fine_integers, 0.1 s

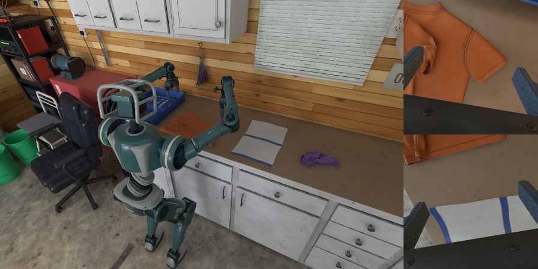R 541 -275 205, 0 1 -100, 100 -1 0, 110. L 601 171 204, 0 -2 -100, 100 -1 0, 110. Base. Camera -574 -725 984, 67 39 -63, 46 -88 -5
54149,-27534,20471,-22303,-21987,-135,11000,60068,17136,20389,22164,22032,-242,10955,0,0,0

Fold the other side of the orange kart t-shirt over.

54118,-27582,20478,-22300,-21988,-145,11000,60037,17079,20425,22167,22033,-232,10955,859,96,-19
